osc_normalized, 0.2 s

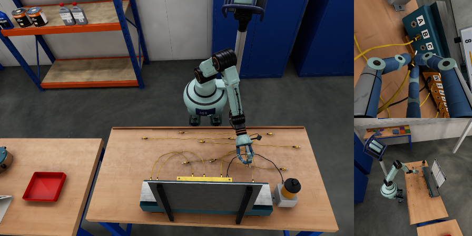R 557 225 103, 87 18 -46, 40 -80 45, 8, tips 0 -13 145, 9 5 144, -11 9 146. Base. Camera 1204 -18 1310, -62 -11 -78, -6 99 -10

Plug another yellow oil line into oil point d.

[0.111, -0.154, -0.094, 0.003, -0.037, -0.162, 1.00, 0.000, 0.000, 0.000, -0.001, 0.006, 0.008, 0.004, -0.017, -0.002, 0.000, 0.000, 0.000]
